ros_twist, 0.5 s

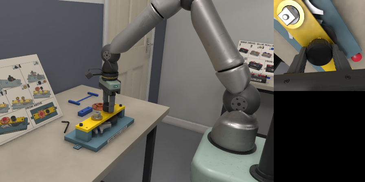R 531 32 955, 0 0 -100, 83 -56 0, 46. Camera 52 833 1360, 38 -86 -33, -90 -43 8

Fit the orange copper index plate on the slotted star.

twist: {linear: {x: 0.000, y: 0.000, z: 0.000}, angular: {x: 0.00, y: 0.00, z: 0.00}}
gripper: {position: 0.057}
